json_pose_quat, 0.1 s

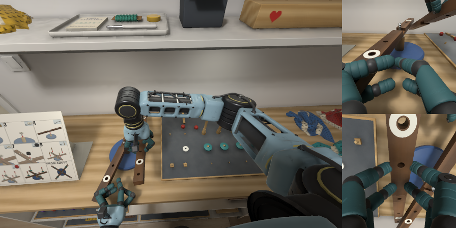R 438 -48 150, 0 0 -100, 26 97 0, 21, tips 18 -16 129, 19 22 131, -19 16 130, -19 -12 128. L 375 71 71, 94 -34 -5, -34 -94 1, 0, tips 1 0 132, 19 -13 106, -19 -13 105, -19 13 105. Base. Head -24 46. Camera 126 -33 627, 64 -28 -72, -41 -91 0
{"right": {"position": [0.438, -0.048, 0.150], "rotation": [0.002, -0.130, -0.992, 0.001], "gripper": 0.021, "thumb": [0.018, -0.016, 0.129], "index": [0.019, 0.022, 0.131], "middle": [-0.019, 0.016, 0.130], "ring": [-0.019, -0.012, 0.128]}, "left": {"position": [0.375, 0.071, 0.071], "rotation": [0.122, 0.713, -0.124, 0.680], "gripper": 0.000, "thumb": [0.001, 0.000, 0.132], "index": [0.019, -0.013, 0.106], "middle": [-0.019, -0.013, 0.105], "ring": [-0.019, 0.013, 0.105]}, "base": [0.000, 0.000, 0.000], "head": [-0.420, 0.799]}

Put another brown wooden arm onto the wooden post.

{"right": {"position": [0.444, -0.037, 0.149], "rotation": [-0.003, -0.039, -0.999, -0.001], "gripper": 0.006, "thumb": [0.019, 0.008, 0.117], "index": [0.019, -0.024, 0.100], "middle": [-0.019, -0.020, 0.106], "ring": [-0.019, 0.019, 0.107]}, "left": {"position": [0.375, 0.071, 0.072], "rotation": [0.122, 0.712, -0.124, 0.680], "thumb": [0.002, 0.000, 0.133], "middle": [-0.019, -0.013, 0.106], "ring": [-0.019, 0.013, 0.106]}}
